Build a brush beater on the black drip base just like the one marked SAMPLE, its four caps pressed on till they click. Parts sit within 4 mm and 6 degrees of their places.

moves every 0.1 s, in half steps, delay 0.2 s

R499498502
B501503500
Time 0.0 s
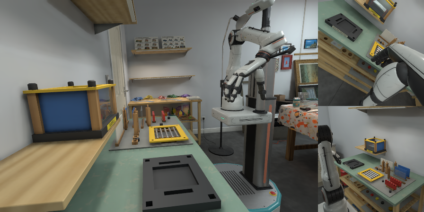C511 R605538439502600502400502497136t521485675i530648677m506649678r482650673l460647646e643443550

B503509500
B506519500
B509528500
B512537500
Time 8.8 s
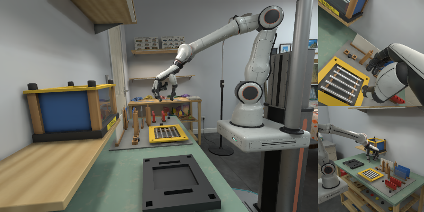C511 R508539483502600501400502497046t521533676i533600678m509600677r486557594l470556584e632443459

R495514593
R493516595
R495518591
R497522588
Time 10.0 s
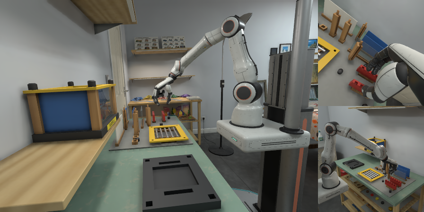C511 R505556539502600500400502497046t521533676i533600678m509600677r486557594l470556584e602446483

R503508512
hold
hold
hold
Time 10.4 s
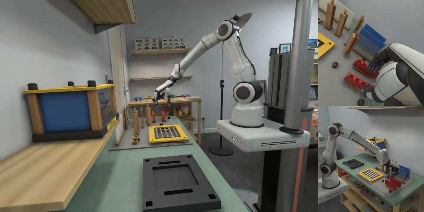C511 R505561546502600501400502497046t521533676i533600678m509600677r486557594l470556584e599447488

hold
hold
hold
R502498498
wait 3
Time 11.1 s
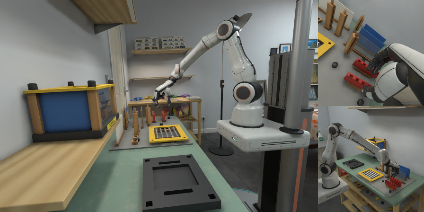C511 R506560546502600501400502498046t521533676i533600678m509600677r486557594l470556584e599447487

R500506500
R498516500
R498528502
R498538504
R498544502
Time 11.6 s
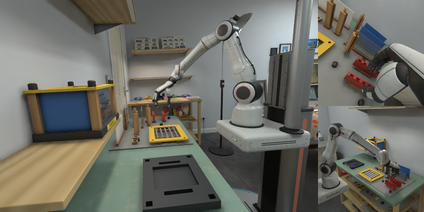C511 R505563546502600501400502498046t521533676i533600678m509600677r486557594l470556584e599448488

R500548500
R500542498
R502536500
R502526500
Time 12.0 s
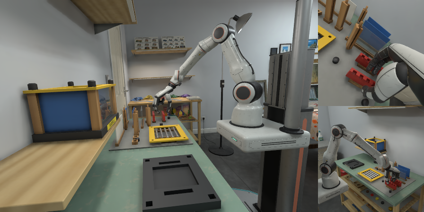C511 R505574546502600501400503498046t521533676i533600678m509600677r486557594l470556584e594450493

R502518500502500500500
R502506498
R502500498
hold
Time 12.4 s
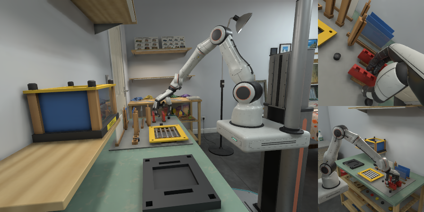C511 R505579547503600502400503498046t521533676i533600678m509600677r486557594l470556584e593451495

hold
Rt500504501i500494500m500496501
hold
Rt500505500i500494500m500495500
Rt500506500i500494500m500494500
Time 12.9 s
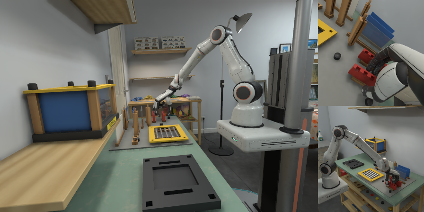C511 R505579547502600502400502498041t521535677i533597678m509598678r486557594l470556584e593451495

Rt500505500i500494500m500494500
Rt500505500i500494500m500495500
Rt500505500i500494500m500494500
Rt500505500i500494500m500494500
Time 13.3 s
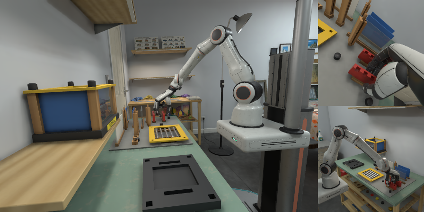C511 R505579547502600502400503498027t521541677i533589678m509591678r486557594l470556584e593451495

Rt500505500i500494500m500494500
Rt500505500i500494500m500494500
Rt500506500i500493500m500494500
Rt500501499i500499499m500494499
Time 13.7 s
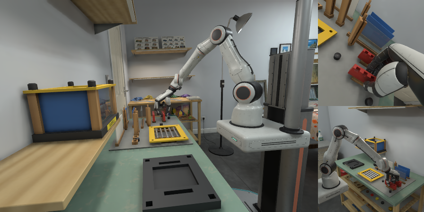C511 R505578547502600502400502498012t521548677i534581679m509582678r486557594l470556584e593451495

Rt500507498i499495498m500497498
Rt501517494i498491496m500494496r500501497l500500497
Rt502527491i497487496m499491495r500500496l501500496
Rt503528490i497486495m499489494r500500496l501501496
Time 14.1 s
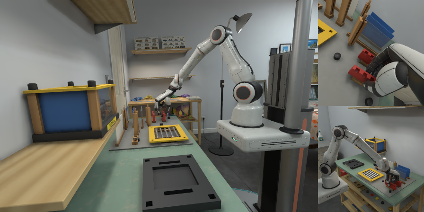C511 R505579547502600502400502498010t521548677i534579678m509580678r486557593l470556584e593451495

Rr500500496l501501496
Rr500500496
Rt503526491r500501496l501501497
R500490498i497485494r500501496l500501497
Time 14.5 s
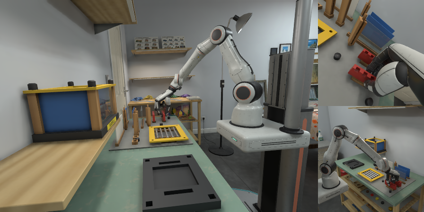C511 R505579547502600502400502498008t521550676i534579679m509580678r486557587l470557578e593451495

R502474498
R502456494500498500500r499501496l500501497
R503440486
R503442466
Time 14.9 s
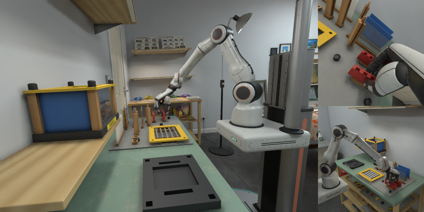C511 R505575546502600502400502497008t521550676i534579678m509580677r486558583l470558575e594451494

R505454435500498500500r500502498l500501499
R508470415500496500500
R509478409498496500500
R511484409498496498500
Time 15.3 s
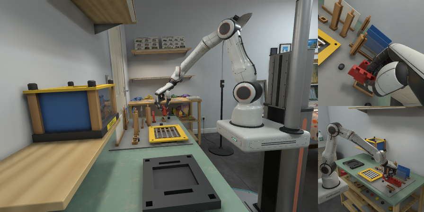C511 R506564534502600502400502496008t521550676i534579678m509580678r486560580l469560573e602445482

R509488407498494498500
R509490405498494500500
R507492407498492500500
R505494407498490500500
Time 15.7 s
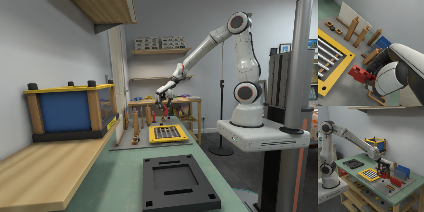C511 R508561514502600502400502492008t521550676i534579678m509580678r486560580l469560573e611443471

R503496410498486500500
R501496408498482498500
R499494408498478498500
R497494406498474500500
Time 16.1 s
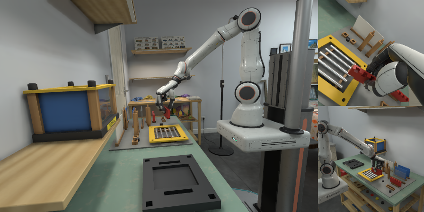C511 R509560494502600503402503482008t521550676i534579678m509580678r486560580l469560573e618442465

R497494406496472500500
R495494406496472500500
R495496408496470500500
R497496410496468500500
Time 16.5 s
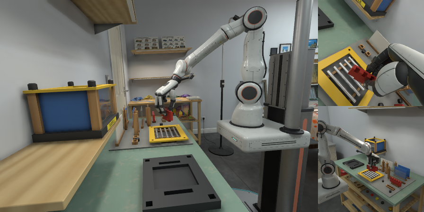C511 R509559473502600503407503463008t521550676i534579678m509580677r486560580l469560572e621442464

R495496408496466500500
R493496406498466500500
R493496408498468500500
R495496408496468500500
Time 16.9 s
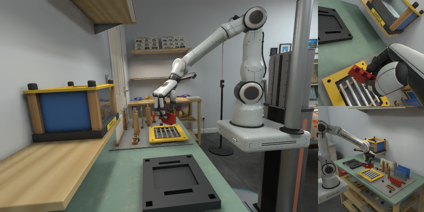C511 R509559453502600504419504442008t521550676i534579678m509580677r486560580l469560572e619442465

R497496408496468500500
R499496408496470500500
R499498406496472500500
R499500408496472500500
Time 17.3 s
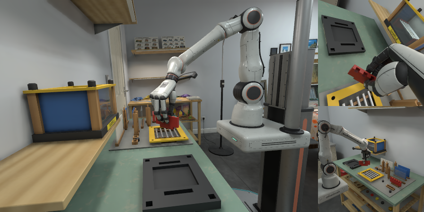C511 R510559434501600504435504424008t521550676i534579678m509580677r486560580l469560572e614442465

R499500410496472500500
R497498408496472500500
R497500408496470500500
R499502408496470500500
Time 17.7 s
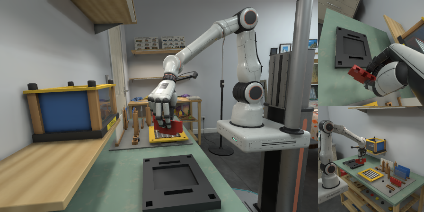C511 R510559414501600504452504412008t521550676i534579678m509580677r486560580l469560572e606443463

R501504410496470500500
R501504408496470500500
R499504406496470500500
R501504408496470500500
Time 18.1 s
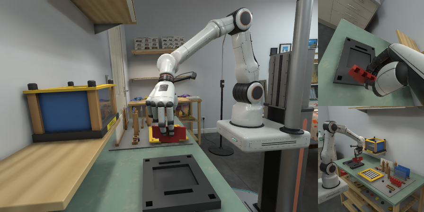C511 R511560397500600504471504404008t521550676i534579678m509580677r486560580l469560572e599445459

R503506410496472500500
R503508410496476500500
R503510410496478500500
R503510412496482502500
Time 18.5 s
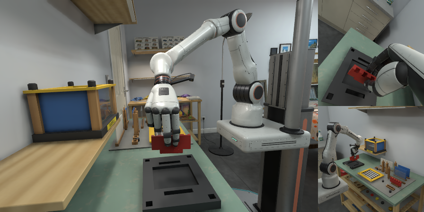C511 R512561375499600504494504400008t521550676i534579678m509580677r486560580l469560572e586450449

R505512411496488502500
R504518419496492500500
R503526438
R501528458t504526490m500490495r499501499
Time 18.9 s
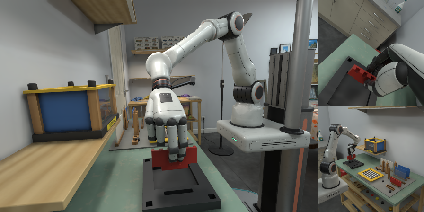C511 R513565356499600503505503400008t521550676i534579678m509580677r486560580l469560572e579455440

R502526474
R501518484
hold
hold
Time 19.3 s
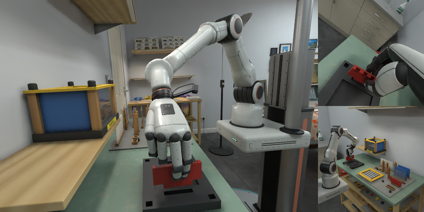C511 R513570349499600503505503400008t521550676i534579678m509580678r485561579l469560572e577458436

hold
hold
hold
hold
R502498504
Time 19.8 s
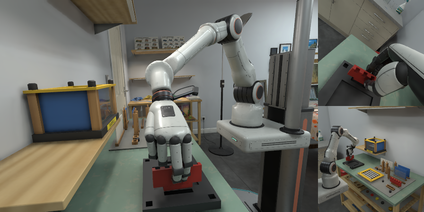C511 R513571349499600502505502400008t521550676i534579678m510580678r485561579l469560572e576459435

hold
R502496504
hold
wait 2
R502502502500502500500
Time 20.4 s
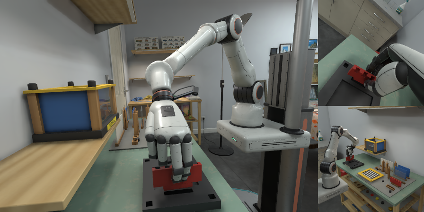C511 R513571349499600502505502400008t521550676i534579678m510580678r485561579l469560572e576459436

R502508504500506500500t505526491i496485494m499489495
R504512504500508500500
R504510504500506500500
hold
hold
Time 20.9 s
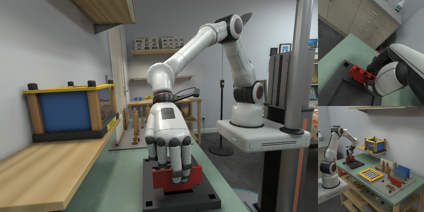C511 R513573349499600502501502400008t521550676i533579678m510580678r485561579l469560572e577459436

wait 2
R502498502
R502498502500498500500
hold
R502498502
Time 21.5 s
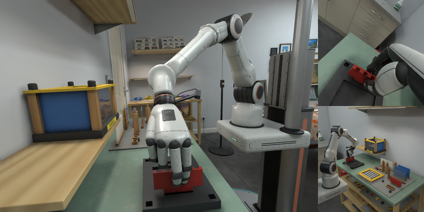C511 R513574349499600502500502400008t521550676i533579678m510580678r485561579l469560572e577458436

R502500502
R502502502
R500502502
R500502502
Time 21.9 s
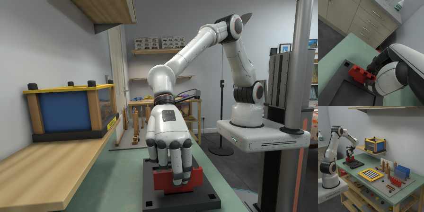C511 R513574349499600502501502400008t521550676i533579678m510580678r485561579l469560572e576459435

R502502502
R502504502
R502504502
R502504502
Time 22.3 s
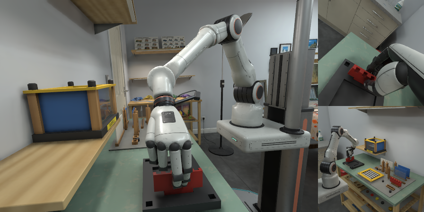C511 R513575349499600502501502400008t522550676i533579678m510580678r485561579l469560572e576459435

R502504502
R502504502
R502504502
R502504502500500500500
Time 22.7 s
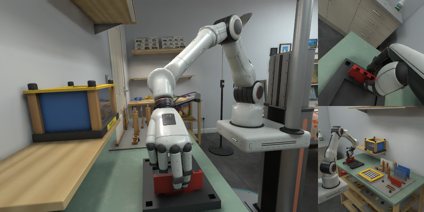C511 R513577349499600502501502400008t522550676i533579678m510580678r485561579l469560572e575460435

R502504502
R500502502
hold
R500502502
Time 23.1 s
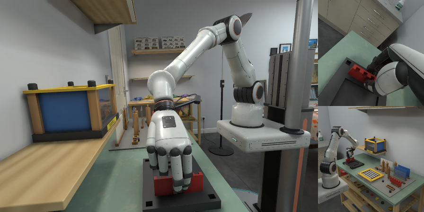C511 R513578349500600502501502400008t522550676i533579678m510580678r485561579l469560572e575460434

hold
R502498502
hold
hold
hold
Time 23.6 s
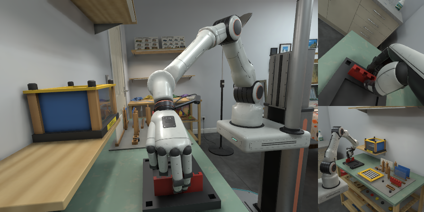C511 R513578349500600502501502400008t522550676i533579678m510580678r485561579l469560572e575460434

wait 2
Rt504520494i498489496m499492497
Rt501507498i500496499m500497499
Rt500499500i500501500m500501500
Rt500499500m500501500
Rt500499500i499502500m500502500
Rt500498500i500502500m500502500
Rt500495500i500508500m500506500r500499502l500499502
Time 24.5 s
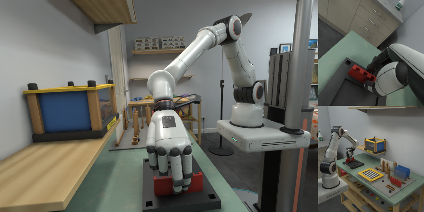C511 R513578349500600502501502400012t521548677i533581679m510582678r485561579l469560572e575460434

Rt500489500i500512500m500511500r501496504l500500504
Rt500492500i500511500r500498508l501498505
Rt500496500m499506500r500499506l502497508
Rr500500504
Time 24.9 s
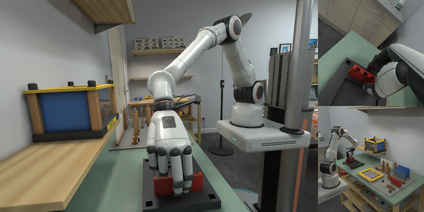C511 R513578349500600502501502400033t521538677i533593679m510592678r486557584l469559576e575460434

Ri500500499r500500503l501498504
Rr500500503l500500503
Rr500500503l500500502
Rr500500503
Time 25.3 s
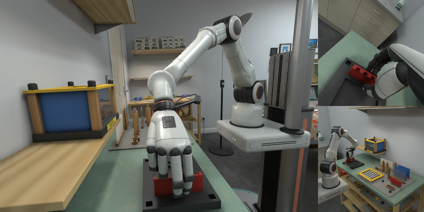C511 R513578349500600502501502400035t521538677i533594678m509594678r486557589l470555583e575460434

Rr500500503
hold
R500494502
R500482502
R502464504
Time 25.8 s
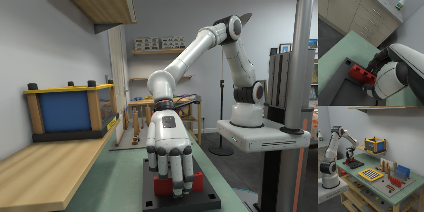C511 R513578349500600502501503400035t521538677i533594678m509595678r486557594l470556584e575460434

R502444506
R501432512
R499432536500504500500
R497442564500510500500
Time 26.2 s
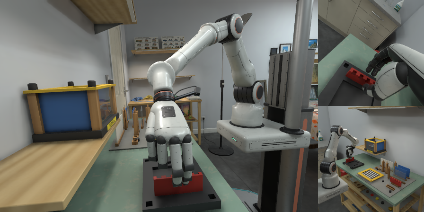C511 R513570350499600502501502400035t521538677i533594678m509595678r486557594l470556584e577458436

R498456584500516498500
R499470590502522498500
R497482594502524500500
R497486596502524500500
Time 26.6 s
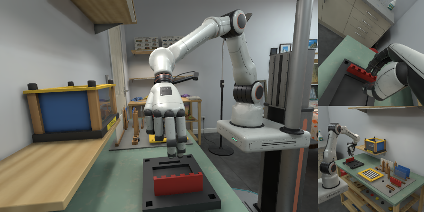C511 R512558363499600501492501400035t521538677i533594678m509595678r486557594l470556584e585451445

R497488598502524500500
R499488596502524500500
R499492596504524500500
R499494598504524498500
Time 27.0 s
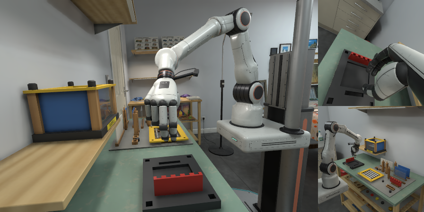C511 R511555383499600501474501404035t521538677i533594678m509595678r486557594l470556584e595446454

R497494598504526498500
R497494598504526500500
R499494596502524500500
R501494596502526500500
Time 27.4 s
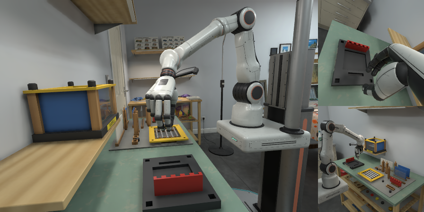C511 R510554403500600502456502410035t521538677i533594678m509595678r486557594l470556584e604443461

R501494594504526500500
R501494596504526500500
R501494596504528498500
R503494596504530498500
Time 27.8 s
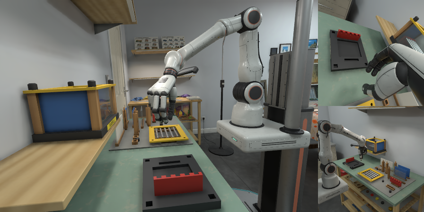C511 R509552423500600501439501421035t521538677i533594678m509595678r486557594l470556584e613442464

R503494598504532500500
R505496598502532500500
R507496596502532500500
R507496596504534498500
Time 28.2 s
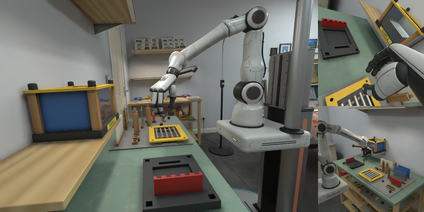C511 R509551446501600501421501439035t521538677i533594678m509595678r486557594l470556584e622442464

R507496594504534498500
R507500594504534500500
R507502598504532500500
R507500598504530500500
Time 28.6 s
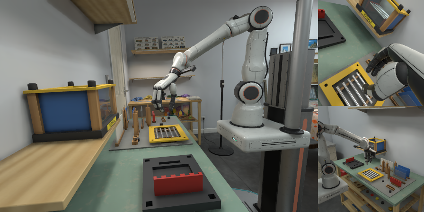C511 R509550465502600501408502461035t521538677i533594678m509595678r486557594l470556584e627443462

R505498596502528498500
R503496596502524498500
R501498598504520500500
R499500598504518500500
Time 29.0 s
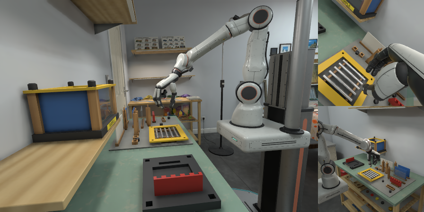C511 R509550484502600500402502479035t521538677i533594678m509595678r486557594l470556584e626443461

R495500597504514498500
R493502597502510498500
R489506597502508500500
R487510593502508500500
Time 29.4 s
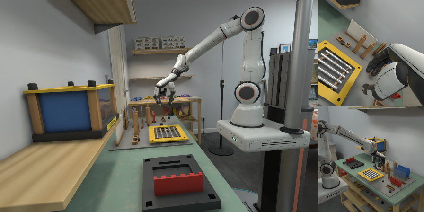C511 R508549507503600500400503491035t521538677i533594678m509595678r486557594l470556584e617442466

R483514594504508500500
R479516592
R472520588
R464526583502502502500
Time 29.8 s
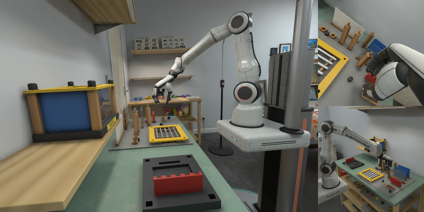C511 R504552528503600500400503496035t521538677i533594678m509595678r486557594l470556584e606444476

R449532570
R440540555
R443556536
R453568522
